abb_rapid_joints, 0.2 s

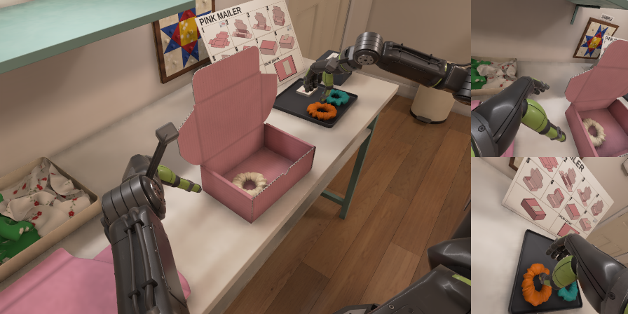R joints 36 51 -32 103 31 -74 45, 558 -344 76, 13 -3 -99, 96 -24 13, 42, tips 15 18 124, 21 75 126, 4 75 125, -12 76 122, -28 77 109. L joints 63 69 -69 99 100 -31 38, 543 238 146, 5 -75 -66, -100 -7 0, 96, tips 15 12 123, 21 -104 125, 4 -106 125, -13 -106 122, -28 -104 102. Torso joints 341. Base. Camera 135 528 596, 50 -58 -64, -76 -65 0
T_ROB_R: MoveAbsJ [36.3,51.4,-31.9,103.2,30.8,-73.8,45.1], vmax, fine, tool0;
T_ROB_R: g_MoveTo 41.6;
T_ROB_R: Set_thumb [14.7,18.4,124.0];
T_ROB_R: Set_index [21.5,75.1,125.5];
T_ROB_R: Set_middle [3.8,74.8,125.4];
T_ROB_R: Set_ring [-12.3,75.7,121.6];
T_ROB_R: Set_little [-28.1,77.1,109.3];
T_ROB_L: MoveAbsJ [62.6,68.8,-68.9,98.9,100.1,-31.0,37.5], vmax, fine, tool0;
T_ROB_L: g_MoveTo 96.0;
T_ROB_L: Set_thumb [14.6,12.0,122.9];
T_ROB_L: Set_index [20.9,-104.2,124.7];
T_ROB_L: Set_middle [4.0,-106.4,125.3];
T_ROB_L: Set_ring [-12.9,-106.4,121.6];
T_ROB_L: Set_little [-28.0,-104.3,102.2];
Set_torso [341.0];
Set_base [0.0,0.0,0.0];

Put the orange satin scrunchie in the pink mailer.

T_ROB_R: MoveAbsJ [34.3,51.6,-31.7,100.1,29.2,-70.0,45.0], vmax, fine, tool0;
T_ROB_R: g_MoveTo 41.7;
T_ROB_R: Set_thumb [14.9,18.7,124.0];
T_ROB_R: Set_index [21.4,74.6,125.5];
T_ROB_R: Set_middle [3.8,74.9,125.4];
T_ROB_R: Set_ring [-12.2,75.9,121.6];
T_ROB_R: Set_little [-28.0,76.4,109.3];
T_ROB_L: Set_thumb [14.7,12.1,122.8];
T_ROB_L: Set_index [20.9,-106.0,124.0];
T_ROB_L: Set_middle [4.0,-106.5,125.0];
T_ROB_L: Set_ring [-12.8,-106.1,121.5];
T_ROB_L: Set_little [-27.6,-103.7,102.3];
Set_base [0.1,0.0,0.0];
